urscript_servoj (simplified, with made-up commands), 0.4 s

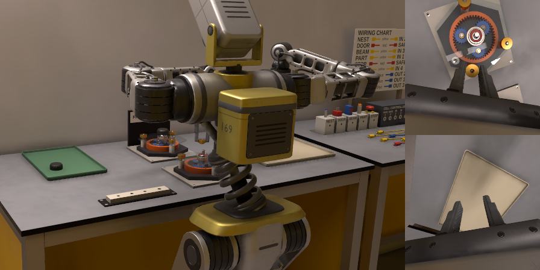R joints 85 90 -69 120 -82 104 -97, 318 -394 1022, 0 0 -100, 79 61 0, 40. L joints 91 -13 -92 66 105 -102 50, 349 -110 952, -27 18 -95, 52 86 1, 24. Torso joints 399. Base. Camera -1112 825 1409, 82 -52 -25, -53 -85 4
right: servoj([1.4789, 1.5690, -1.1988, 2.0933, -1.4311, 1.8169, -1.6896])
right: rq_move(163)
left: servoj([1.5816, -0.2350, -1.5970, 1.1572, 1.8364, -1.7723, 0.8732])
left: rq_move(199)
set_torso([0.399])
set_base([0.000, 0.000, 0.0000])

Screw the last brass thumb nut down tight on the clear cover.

right: servoj([1.4739, 1.5721, -1.2036, 2.0955, -1.4351, 1.8079, -1.6915])
left: servoj([1.5562, -0.2804, -1.6082, 1.1674, 1.8569, -1.6923, 1.1083])
left: rq_move(255)
set_torso([0.402])
